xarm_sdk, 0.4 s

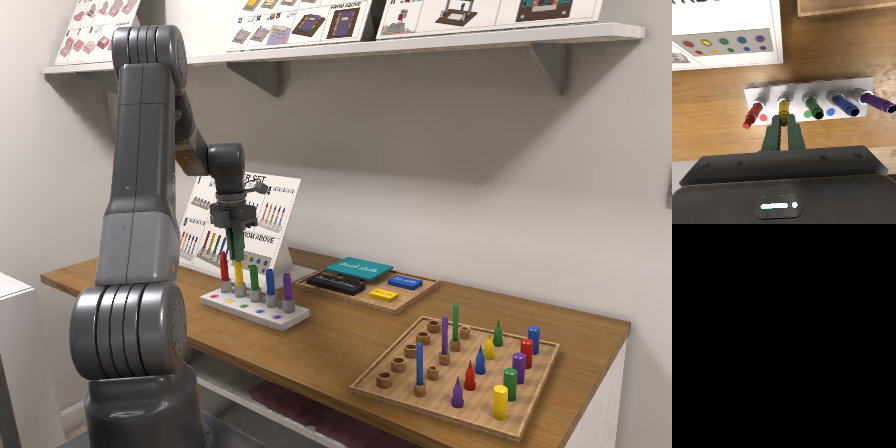R 522 339 124, 0 0 -100, 0 -100 0, 9. Base. Camera -267 -615 529, 74 61 -27, 63 -78 -4
arm.set_servo_cartesian([522.1, 338.9, 124.4, -179.9, 0.2, 0.2])
arm.set_gripper_position(69)
base.move(0.0, 0.0, 0.0)

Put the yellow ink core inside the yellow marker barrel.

arm.set_servo_cartesian([522.3, 338.6, 122.9, -179.8, 0.2, 0.2])
arm.set_gripper_position(50)
